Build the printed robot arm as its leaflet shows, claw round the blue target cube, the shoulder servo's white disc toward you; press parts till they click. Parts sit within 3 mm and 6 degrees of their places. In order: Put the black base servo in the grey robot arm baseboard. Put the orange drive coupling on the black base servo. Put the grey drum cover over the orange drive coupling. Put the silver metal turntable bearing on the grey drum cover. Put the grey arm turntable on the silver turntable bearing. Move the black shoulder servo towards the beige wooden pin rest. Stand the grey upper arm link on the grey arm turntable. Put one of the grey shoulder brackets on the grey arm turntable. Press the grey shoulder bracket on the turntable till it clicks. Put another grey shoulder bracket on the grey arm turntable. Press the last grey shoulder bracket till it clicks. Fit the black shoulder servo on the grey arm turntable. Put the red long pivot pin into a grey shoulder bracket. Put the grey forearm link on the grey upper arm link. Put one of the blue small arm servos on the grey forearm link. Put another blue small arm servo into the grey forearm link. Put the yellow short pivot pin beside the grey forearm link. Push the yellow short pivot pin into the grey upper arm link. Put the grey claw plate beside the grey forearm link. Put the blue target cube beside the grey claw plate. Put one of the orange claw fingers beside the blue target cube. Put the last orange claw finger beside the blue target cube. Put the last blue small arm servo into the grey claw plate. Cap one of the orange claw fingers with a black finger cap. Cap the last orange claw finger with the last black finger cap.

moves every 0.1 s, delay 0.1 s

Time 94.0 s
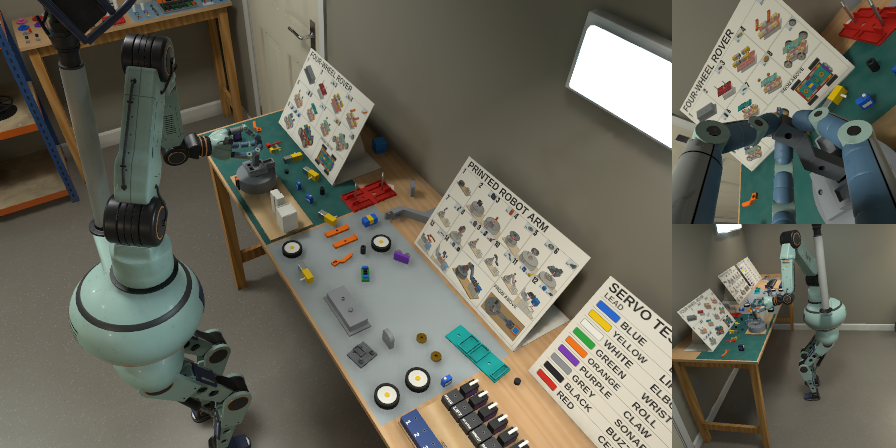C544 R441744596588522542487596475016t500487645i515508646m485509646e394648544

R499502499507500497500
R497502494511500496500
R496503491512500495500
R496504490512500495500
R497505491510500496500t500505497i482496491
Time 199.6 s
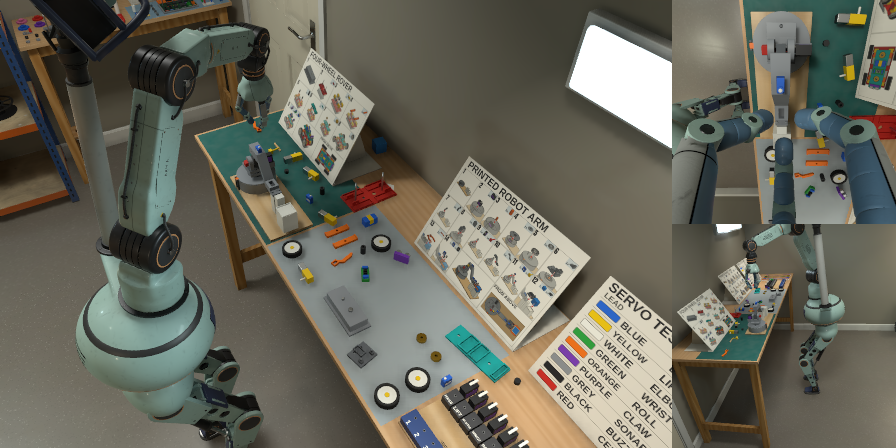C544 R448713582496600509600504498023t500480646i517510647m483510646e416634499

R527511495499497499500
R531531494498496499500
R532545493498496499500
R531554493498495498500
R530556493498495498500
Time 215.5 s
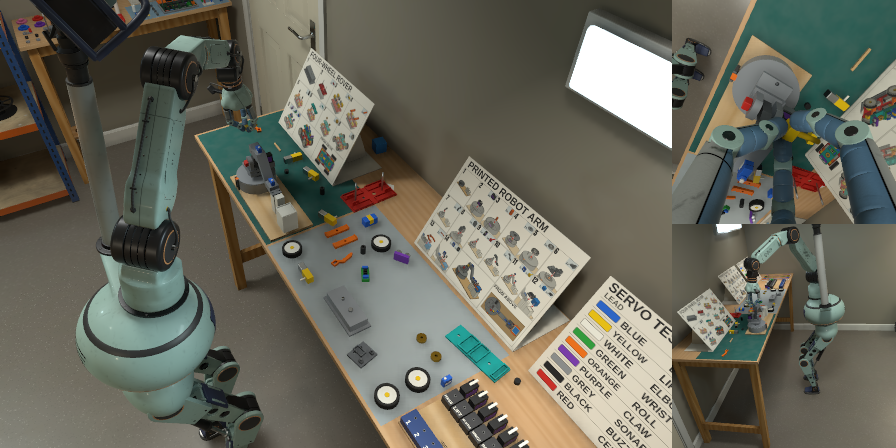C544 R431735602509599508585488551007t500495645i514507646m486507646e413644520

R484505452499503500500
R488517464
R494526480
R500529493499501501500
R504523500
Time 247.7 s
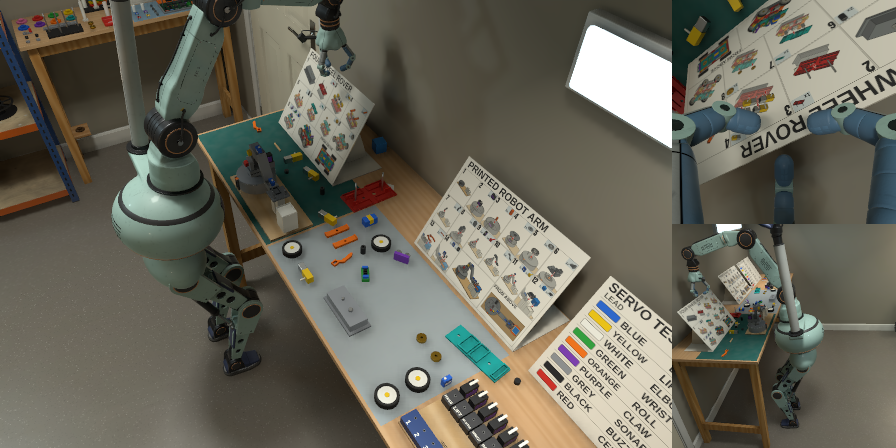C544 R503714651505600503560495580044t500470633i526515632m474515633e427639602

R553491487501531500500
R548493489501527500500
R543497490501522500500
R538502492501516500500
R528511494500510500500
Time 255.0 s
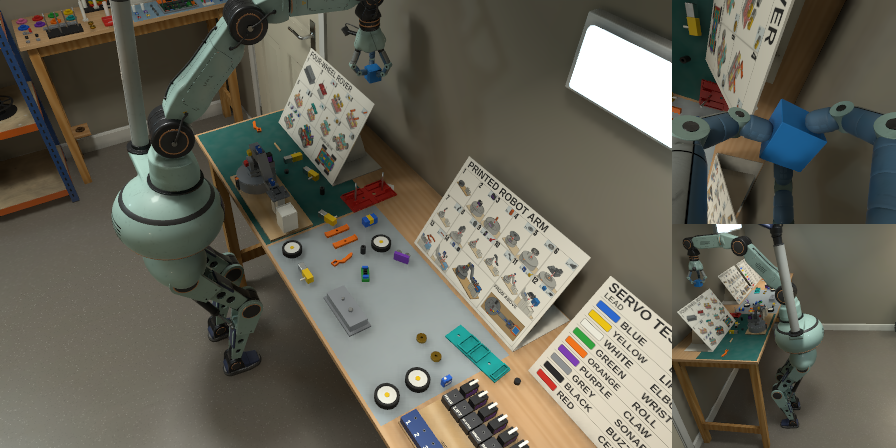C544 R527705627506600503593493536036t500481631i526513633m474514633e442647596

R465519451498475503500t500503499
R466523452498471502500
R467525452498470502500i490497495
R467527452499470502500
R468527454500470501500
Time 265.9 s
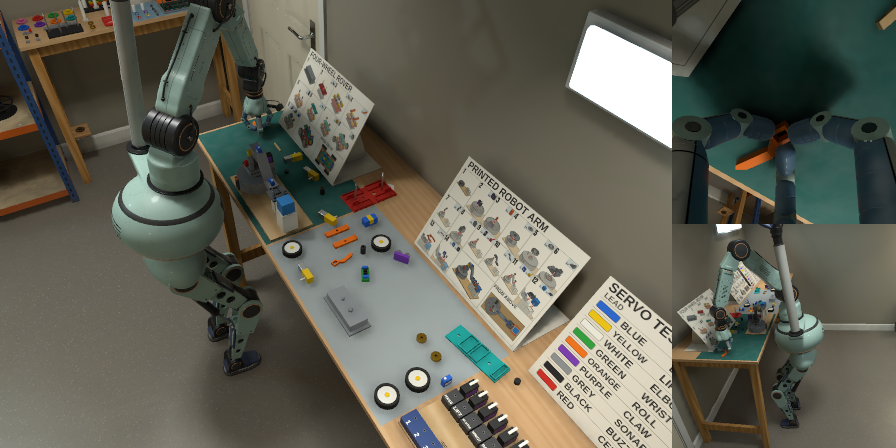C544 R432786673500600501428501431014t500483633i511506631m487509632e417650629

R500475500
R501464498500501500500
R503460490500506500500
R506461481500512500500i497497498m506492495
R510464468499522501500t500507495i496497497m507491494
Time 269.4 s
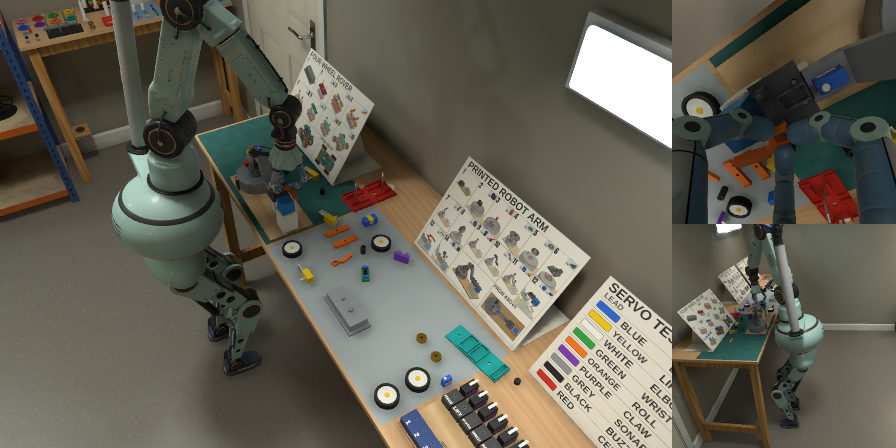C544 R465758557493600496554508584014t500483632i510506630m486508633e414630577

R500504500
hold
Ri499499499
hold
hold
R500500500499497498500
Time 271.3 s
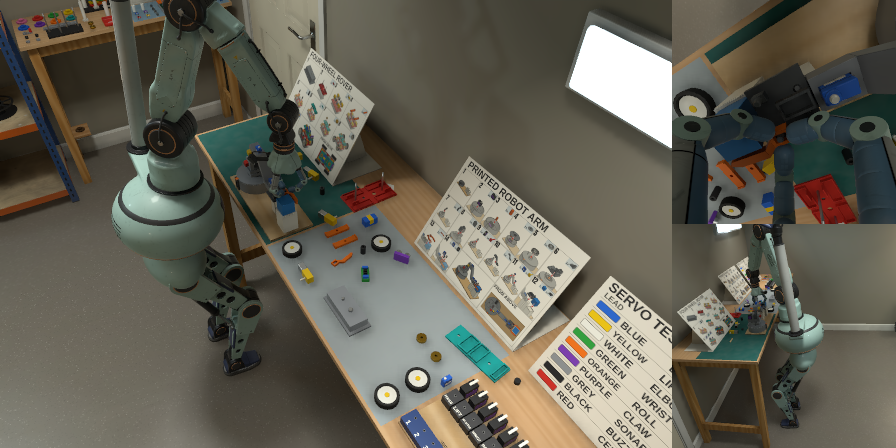C544 R464761557496600494549507587014t500483632i511505630m486509633e416630577

R499499500
R499498500i504503501m498501500
R500494500i504503502
R500488500
R500479500t500500501
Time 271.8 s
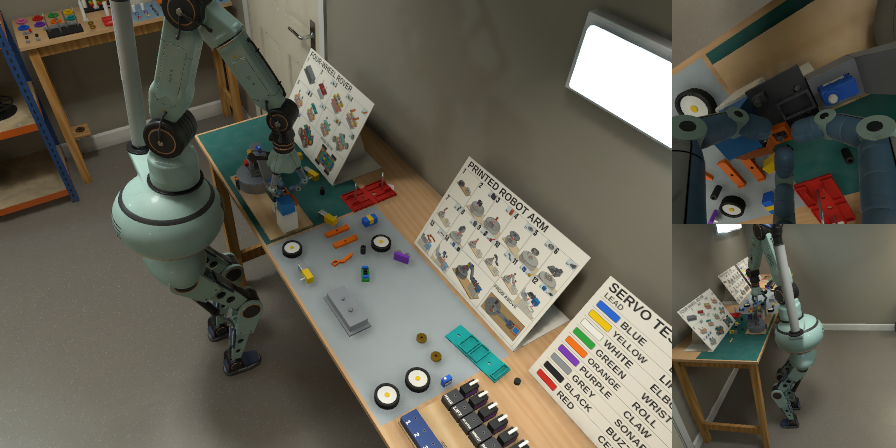C544 R464760557496600494549507587022t500480632i515508631m483510633e415630577

R500474500i501501501
R500478500
R500485500
R500493500
hold
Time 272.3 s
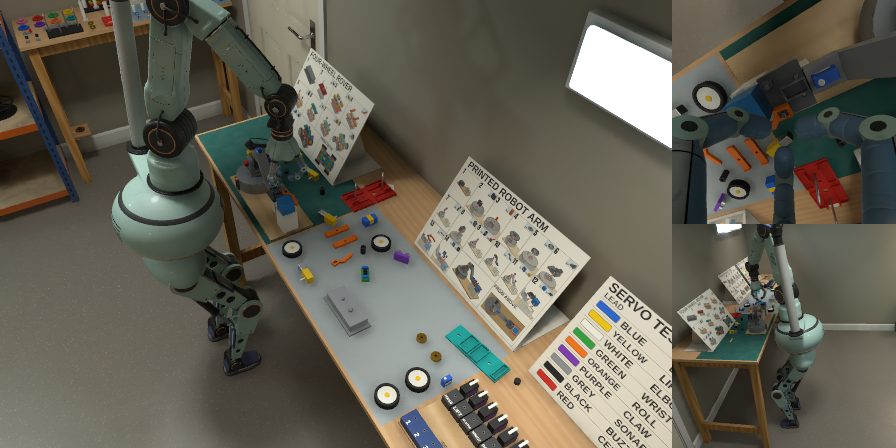C544 R464749557496600494549507587024t500480633i517509633m483510633e406628579

hold
hold
B499498500
B498496500
B498493500
R500500499 B497489500
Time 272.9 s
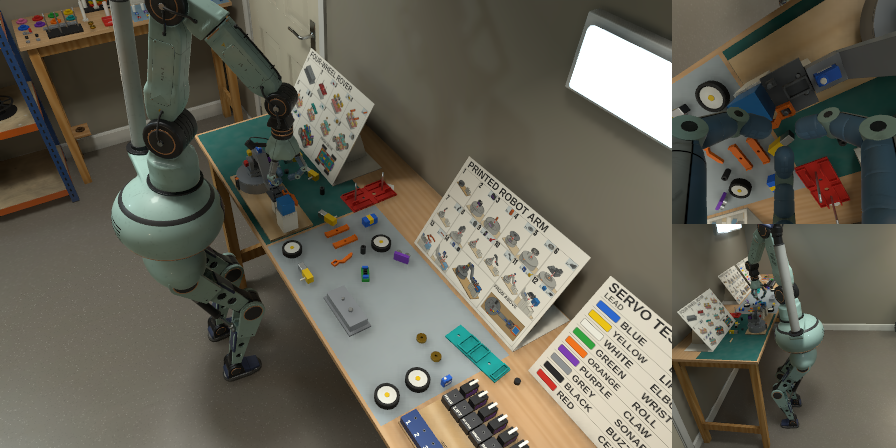C544 R464748556496600494549507587024t500480633i517509633m483510633e406628578

B495486500
B494483500
B493480500
B492478500
B492476500
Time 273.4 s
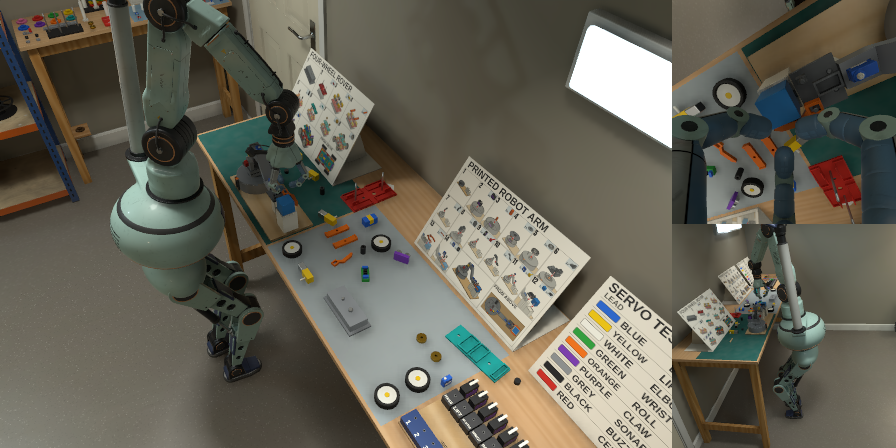C544 R466748547496600494549507587024t500480633i517509633m483510633e407628570

B491473500
B490471500
B489469500
B489467500
B488465500
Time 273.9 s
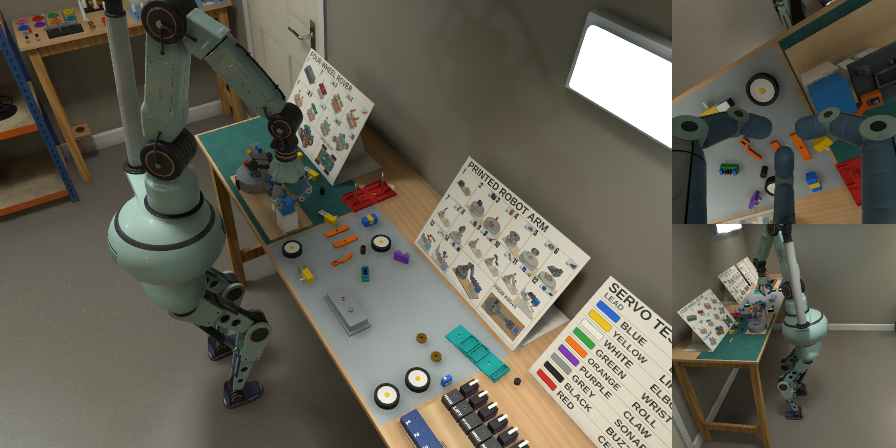C544 R468748530496600494549507587024t500480633i517509633m483510633e409628554

B487464500
B487463500
B487462500
B487461500
B486460500
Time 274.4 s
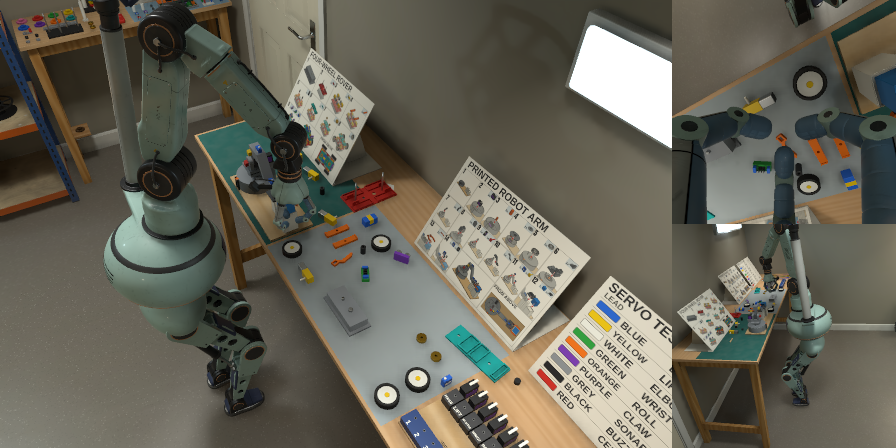C544 R472748509496600494549507587024t500480633i517509633m483510633e413628534

B486460500
B486461500
B487461500
B487461500
B487461500
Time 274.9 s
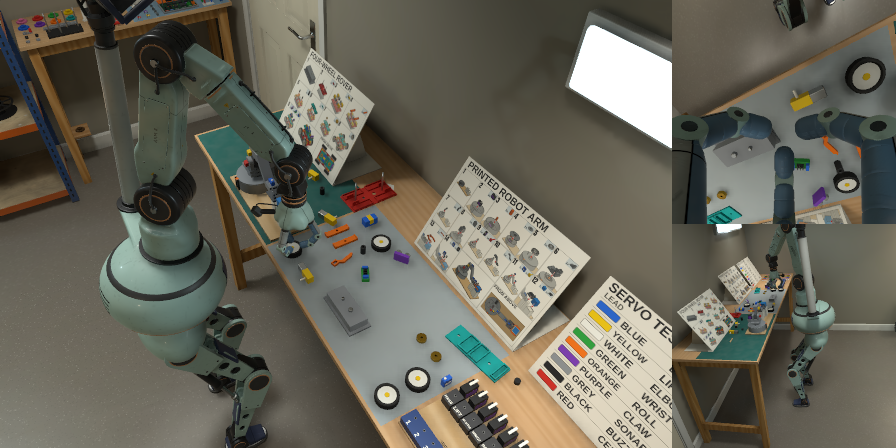C544 R476748487496600494549507587024t500480633i517509633m483510633e417628511

B487463500
B487464500
B488465500
B489468500
B489469500
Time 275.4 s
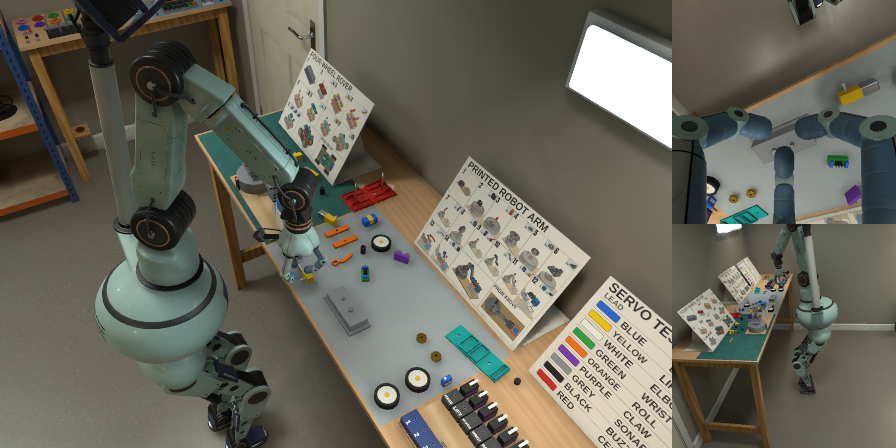C544 R479748466496600494549507587024t500480633i517509633m483510633e420628490

B490471500
B491473500
B492476500
B493479500
B493481500
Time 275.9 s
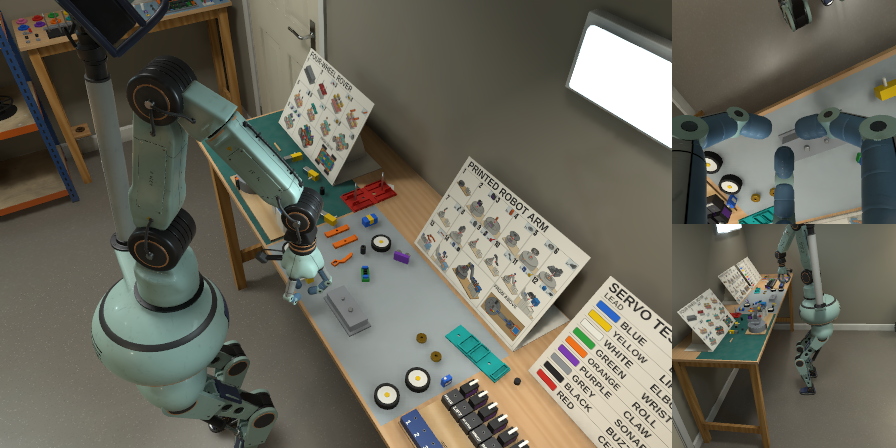C544 R482749451496600494549507587024t500480633i517509633m483510633e423628474

B494483500
B495486500
B497490500
B498493500
hold
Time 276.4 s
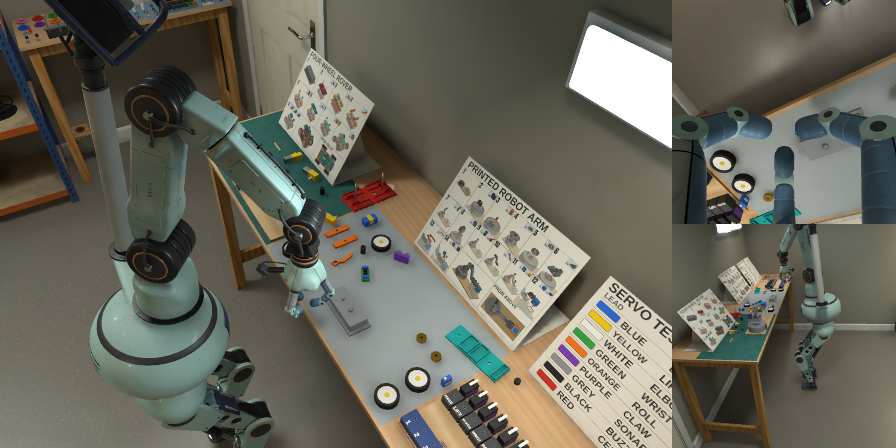C544 R483749443496600494549507587024t500480633i517509633m483510633e424628466

hold
hold
R501496504t500498500i502502500m498501500
R502493509
R505498521500501500500i502501500
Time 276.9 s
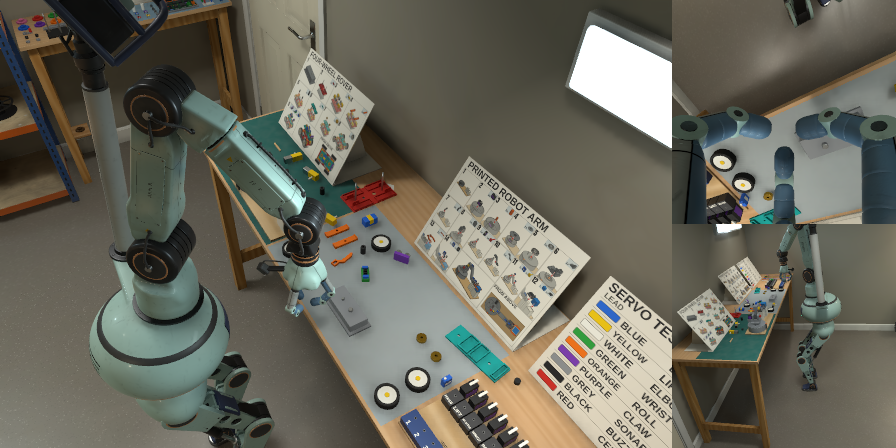C544 R483747444496600494549507587025t500479633i518510633m482511633e424627465

R509506535501503499500
R512515546501505499500
R514521554501507498500
R514524557502508498500
R514526559503508498500
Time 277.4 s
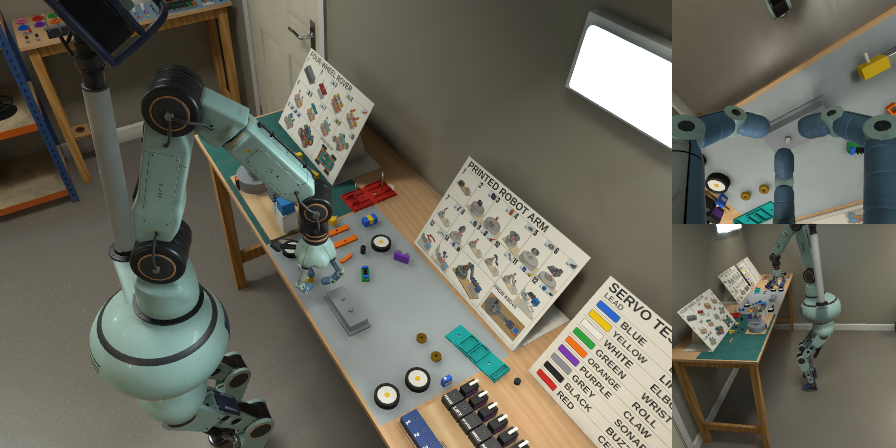C544 R489754466497600495557506582028t500478633i519511633m481511633e429629467

R514526560503508498500
R514526559503508498500
R514526557503508498500
R513526551503507498500
R510524540502505498500
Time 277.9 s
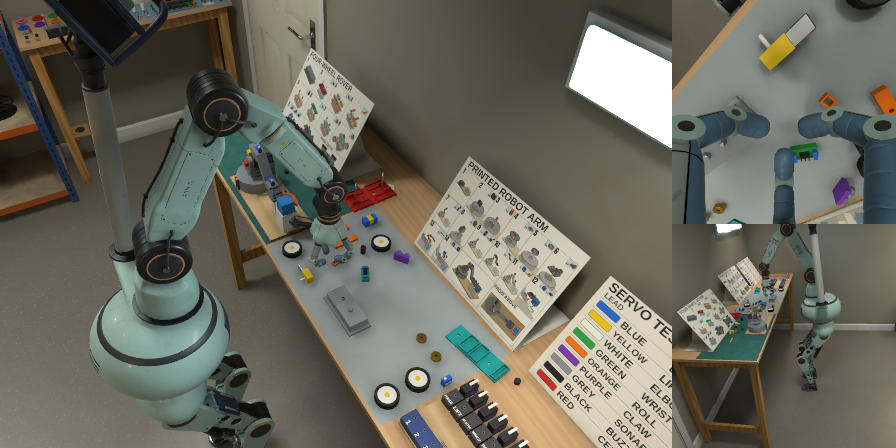C544 R498768497499600498568502573028t500478633i519511633m481511633e445637478

R507523530502503499500
R504518518
R502513508
hold
R500502501
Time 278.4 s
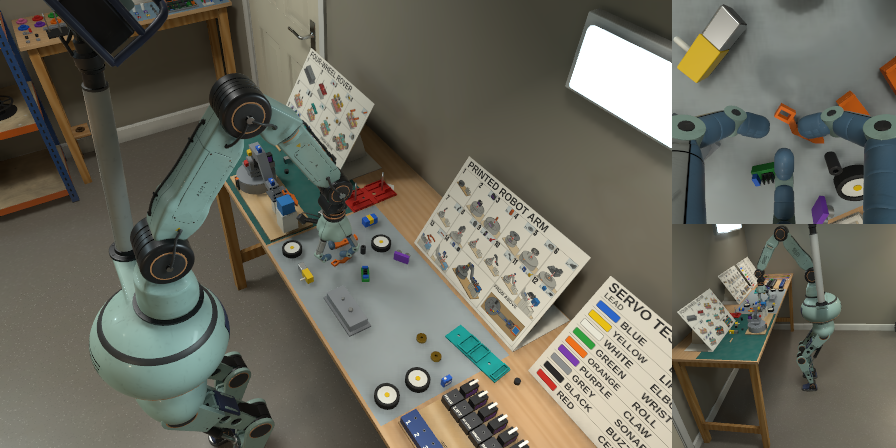C544 R500777509500600500571500570028t500478633i519511633m481511633e454644486

hold
hold
R500505499
R500510499
R500513499
R501514499
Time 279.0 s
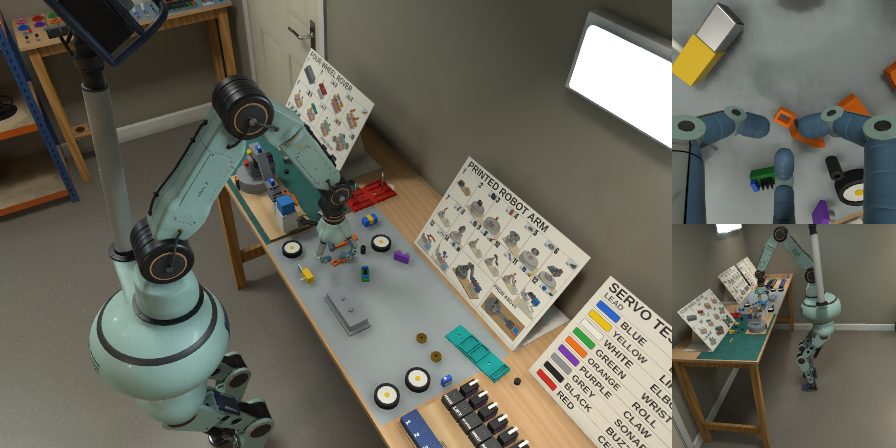C544 R500779509500600500571499570028t500478633i519511633m481511633e456645487

R501513500
R500511500
R500508500
R499505500
hold
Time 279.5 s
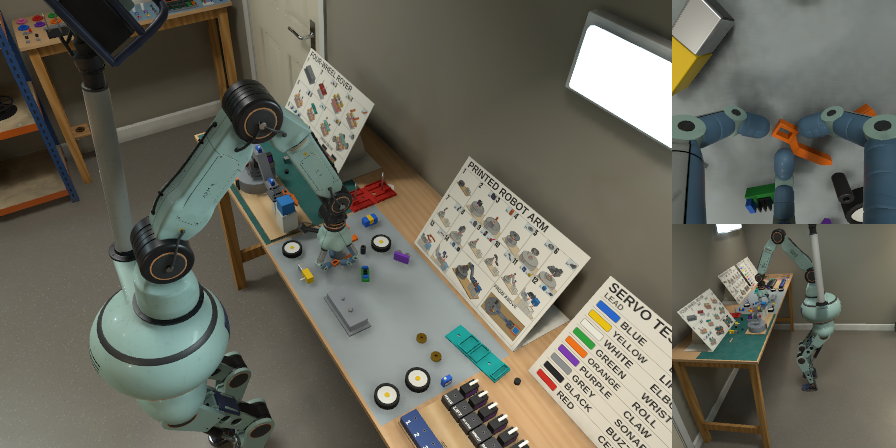C544 R501786508500600500571499570028t500478633i519511633m481511633e460649489

R500501500
hold
hold
Rt500506500i495498500m504497500
hold
Ri495497500m504497500
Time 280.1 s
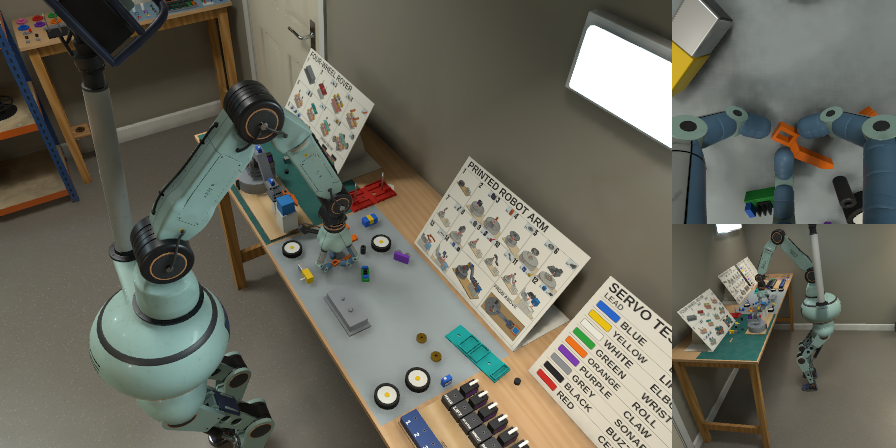C544 R501786508500600500571499570024t500481633i517510633m482510633e460649489

Rt500504500i496497500m505497500
Rt500499499i499499499m501500499
Rt500501498i496498497m504498497
Rt500504496i492496494m508496494
Rt500507495i489494492m511494492
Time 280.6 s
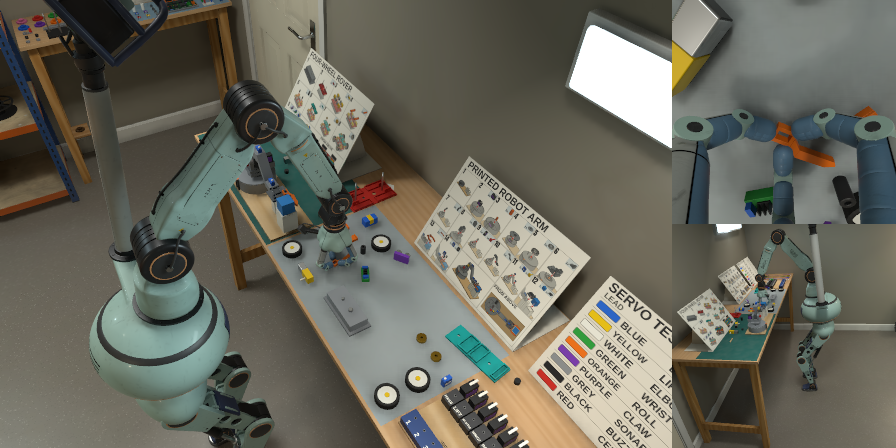C544 R501786508501600500571499570016t500484632i514507632m485507632e460649489

Rt500506497m511495493
hold
Rt500504498i489496493
Rm512497493
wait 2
R500495500i489497493
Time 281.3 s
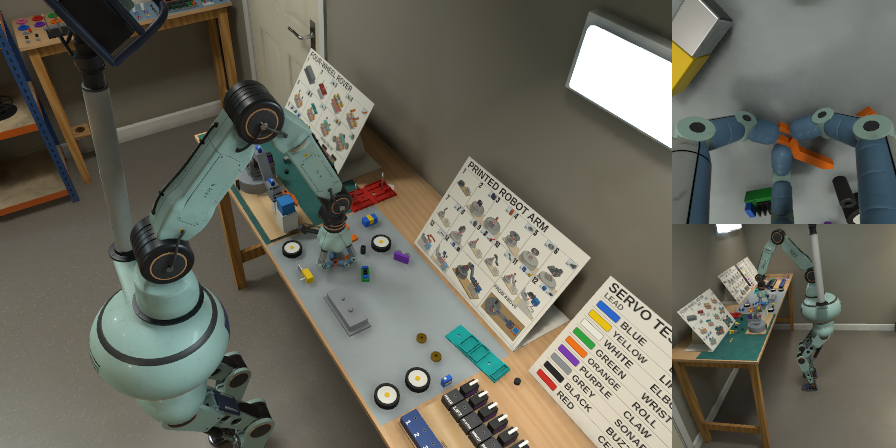C544 R501786508500600500571499570014t500487630i514506632m485506632e460649489

R500488500
R500478500
R499471501500502500500i488497493
R496469503500506500500
R492471507500511500500t500503498
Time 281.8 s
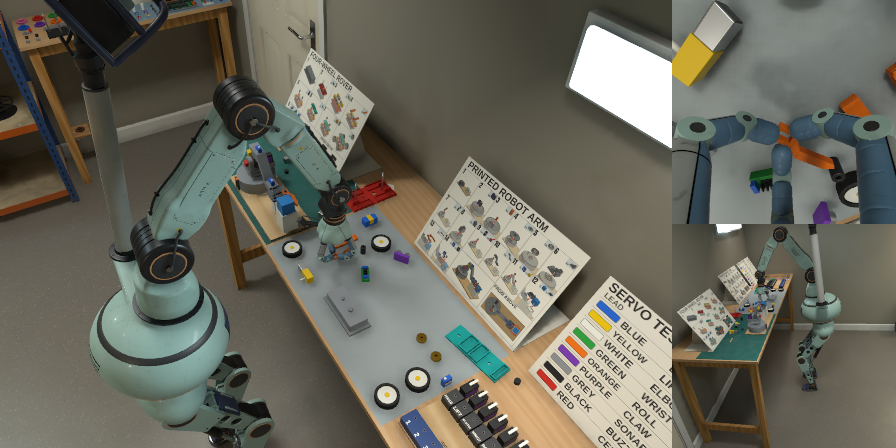C544 R501778509501600501572499570014t500487630i514506632m485506632e455644486

R486475514500519500500m512497492
R479478520501528499500
R473479526501535499500m513498492
R469480530502539499500
R466481533502542500500
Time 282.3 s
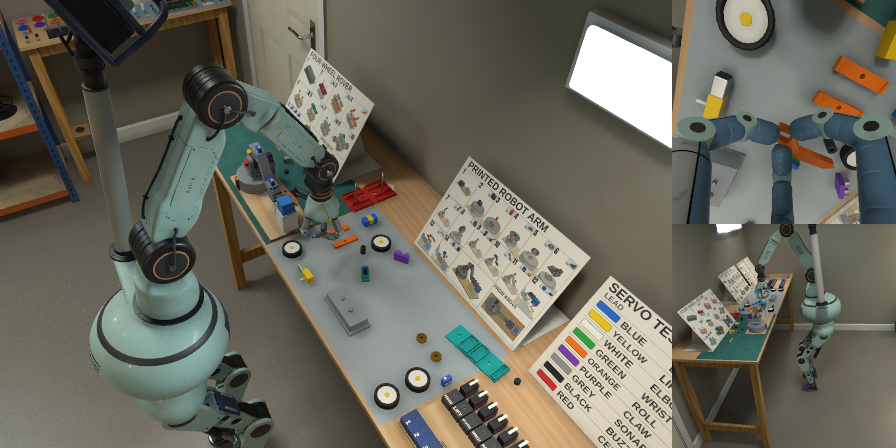C544 R492764517503600501594497535014t500487630i514506632m485506632e442637485

R465482533503543500500t500503499
R465483534503544500500i488498492
R464484534503544500500
R466486532503541500500
R469489530504538501500
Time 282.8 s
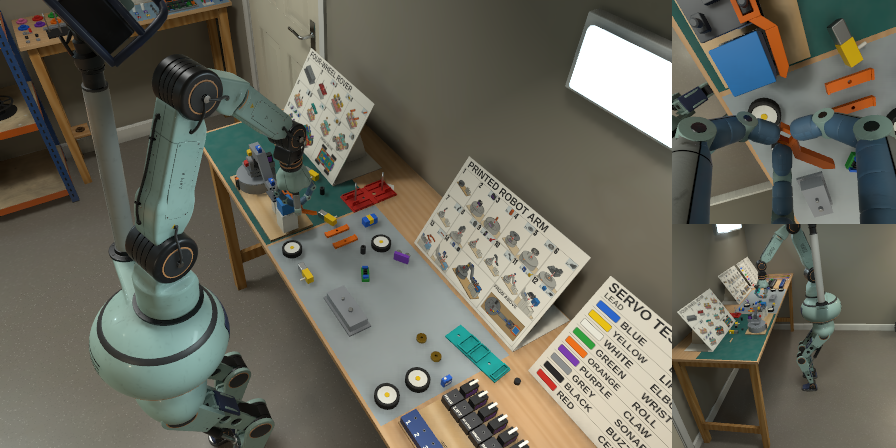C544 R473754536506600503590496457014t500487631i514507632m485507632e430632485

R472493528504534501500t500502499i487498492
R475498524503528501500
R479505519502520501500
R485511515501512500500m513498492
R491512509501506500500
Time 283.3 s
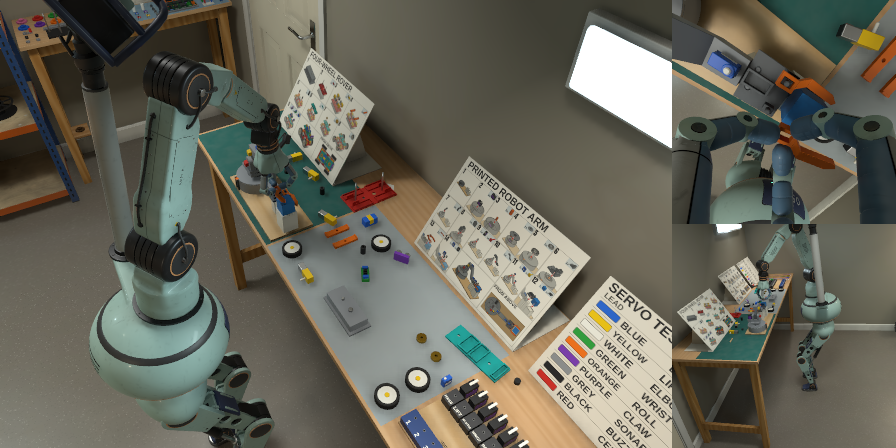C544 R458752550507600504552500415014t500487631i514507632m485507632e426632488

R496510504
R499505501
R500502500
Rt500501499
hold
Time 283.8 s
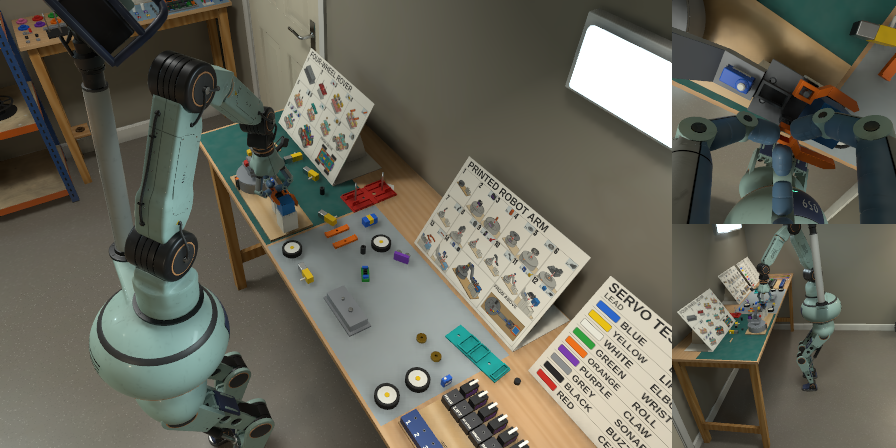C544 R456756553507600505548501412014t500487631i514507632m485507632e427634492

R501500500
R501502500500501500500
R502504501500502500500t500501500
R501504501
hold
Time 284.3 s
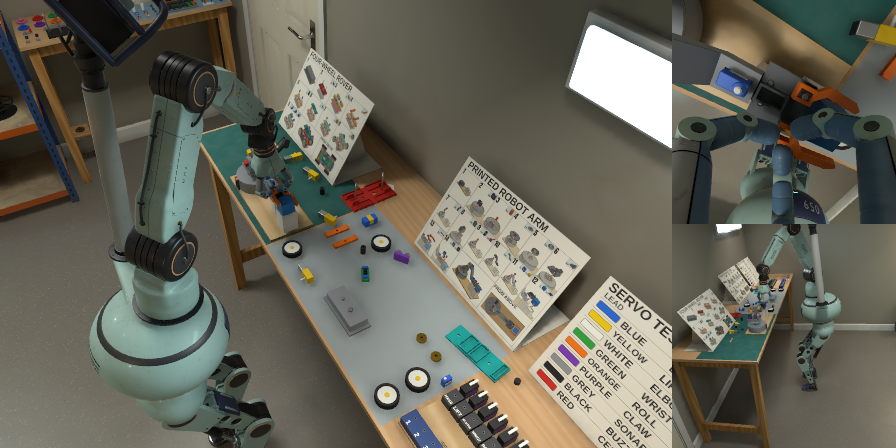C544 R457757553507600505546501411014t500487631i514507632m485507632e428634493

R500502500m514498491
R500503500
R500503500
R500503500m514499491
hold
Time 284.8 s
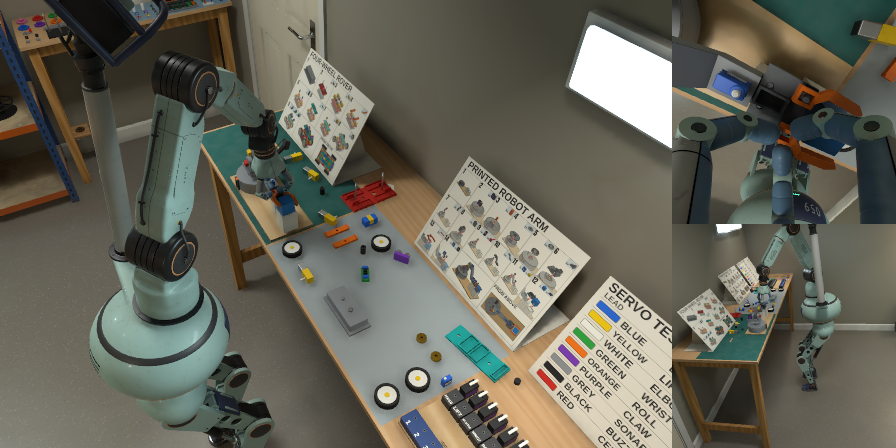C544 R457758553507600505546501411014t500487631i514507632m485507632e428634494

hold
Ri486499491
hold
R500500500501500500500
R500501500502501499500t500499500
R500503500503502498500
R500504500503502498500
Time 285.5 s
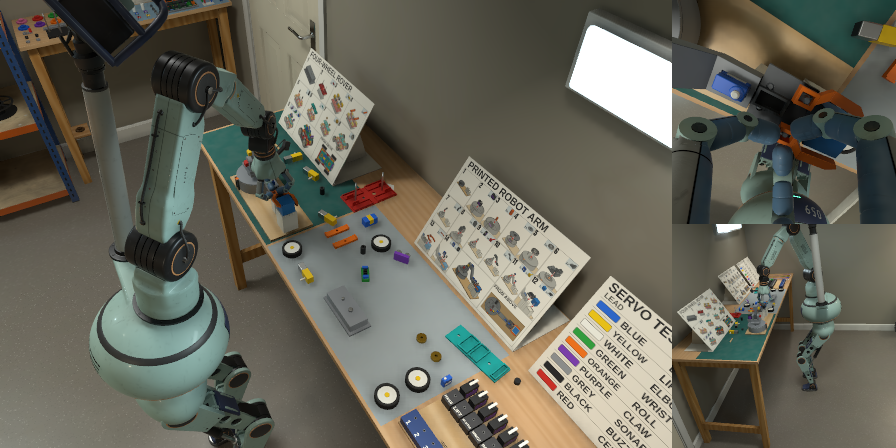C544 R457759553508599506546502411014t500487631i514507632m485507632e428634494

R500504500t500504497i489495493m511495493
hold
R500502500
hold
hold
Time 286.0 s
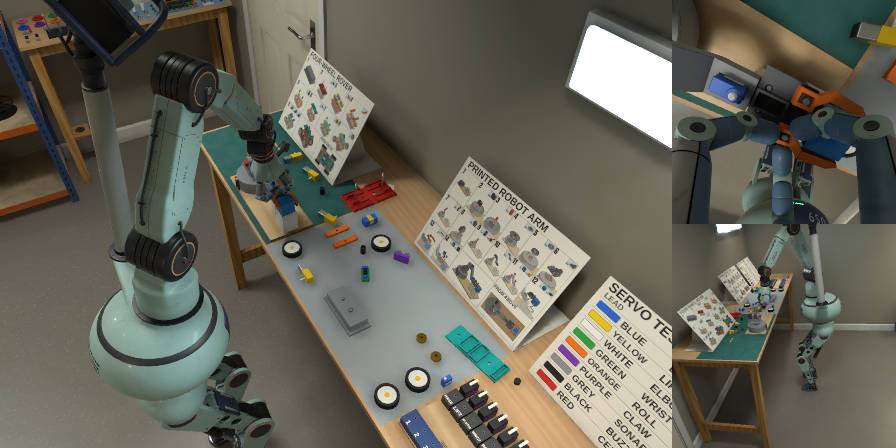C544 R457760553510599509544503410014t500487631i514506632m485507632e428634493

R500501500t500502499i494498497m506498497
R500500500t500501500i499500500m501500500
Rt500498500i502501500m498501500
R501500500t500496500i503502500m497502500
hold
R500498500t500496501i502502500m499501500
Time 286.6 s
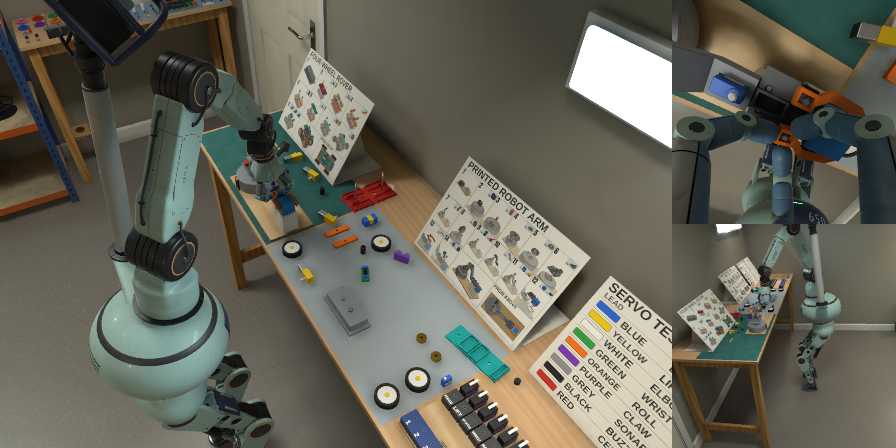C544 R457760553510599509544503410017t500485631i516507632m484507632e428634493

R499494500i501502500m500501500
R500488500t500498501
R500479500t500498501m500501501
R500473500i500501500
R500476500
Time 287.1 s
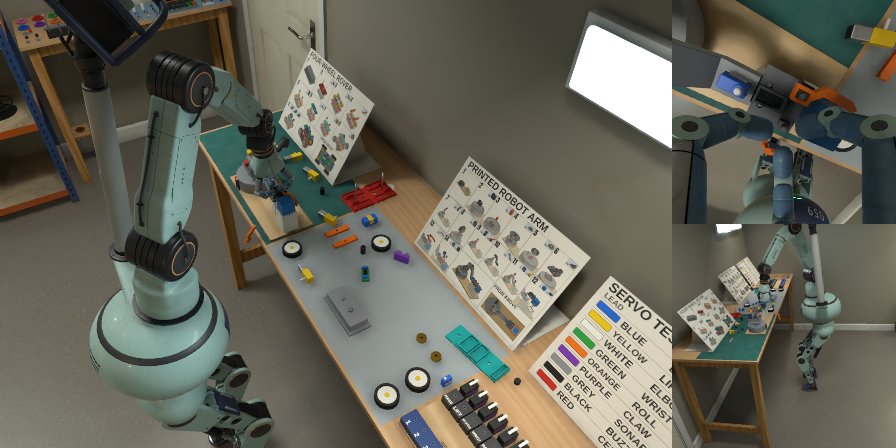C544 R457755553510599509544503410023t500481632i518509632m483509632e426633490

R500485500
hold
R500498501
hold
hold
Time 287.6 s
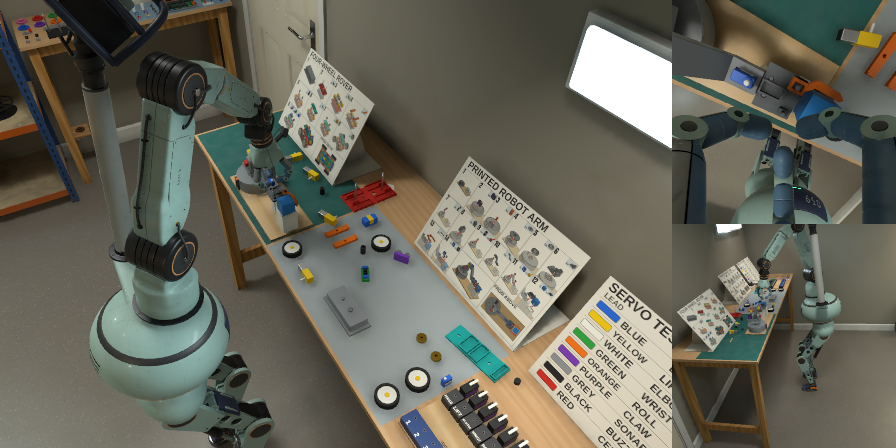C544 R457747553510599509544503410024t500480632i517510632m483510633e424631486

hold
hold
hold
R498495499
R492490497500501501500
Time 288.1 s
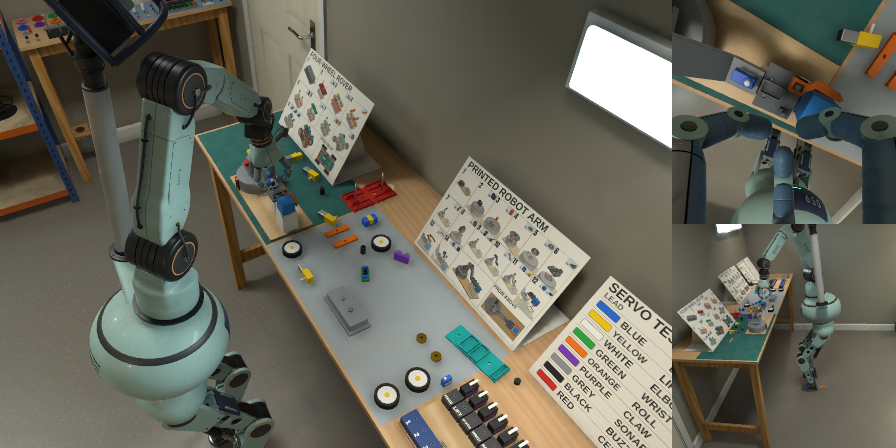C544 R457747553510599509544503410024t500480632i517510632m483510633e424631486

R479488493499501502500
R466490489497501503500
R455494486496501505500
R449499485496502505500
R455504486496502505500
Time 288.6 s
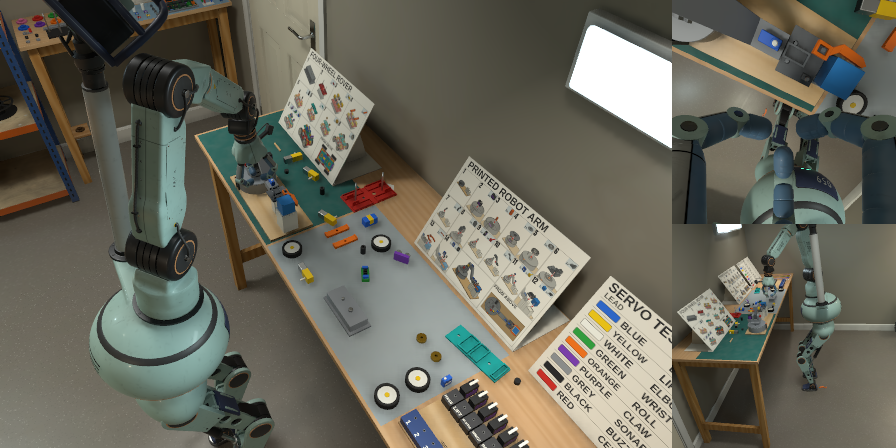C544 R443742549506600505543502410024t500480632i517510632m483510633e419628479

R465509488497501504500
R479511493498500503500
R489510497499500502500
R496506499
hold
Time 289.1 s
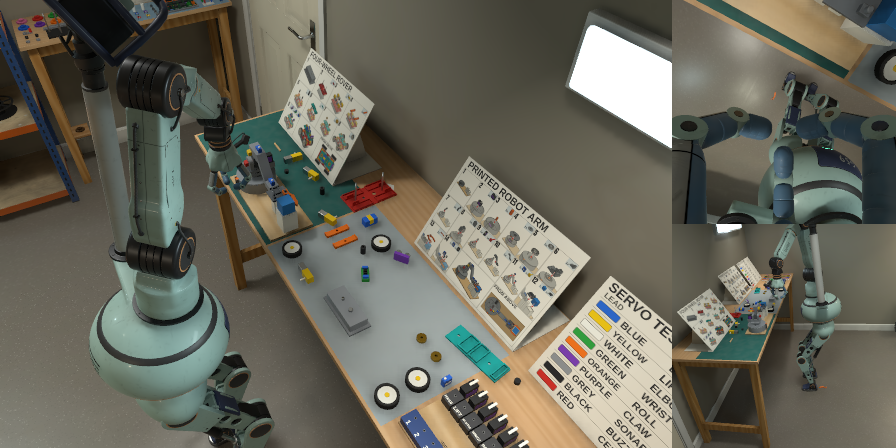C544 R426746544501600501541501409024t500480632i517510632m483510633e417628478

hold
hold
B495499500
B485498500
B474497500
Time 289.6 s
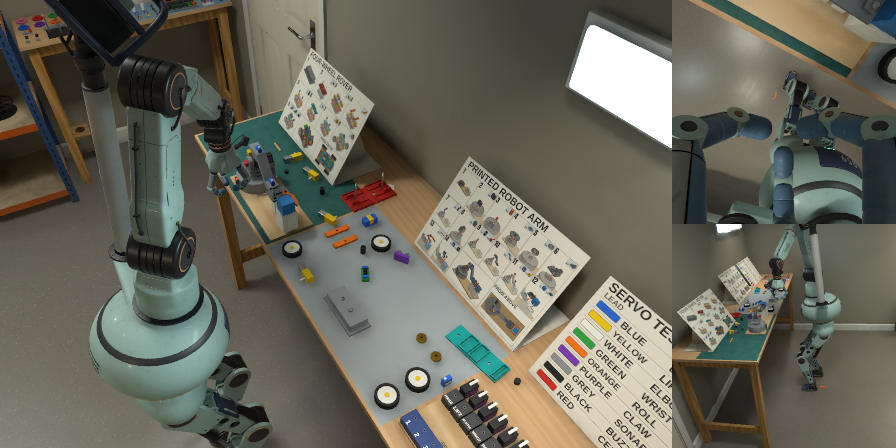C544 R426747544500600501541501409024t500480632i517510632m483510633e417628478

B463496500
B454495500
B447494500
R499500499 B441493500
B436493499
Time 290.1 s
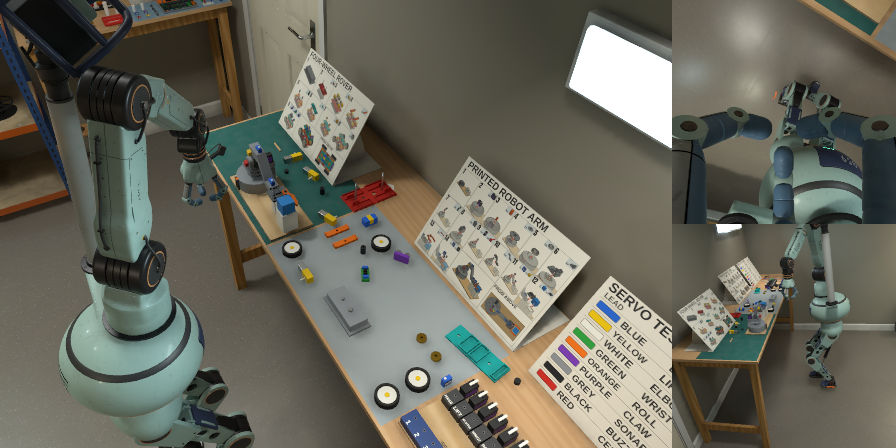C544 R409747532500600501541501409024t500480632i517510632m483510633e400628466

B433493499
B433493500
B433492500
B437492500
B441493500
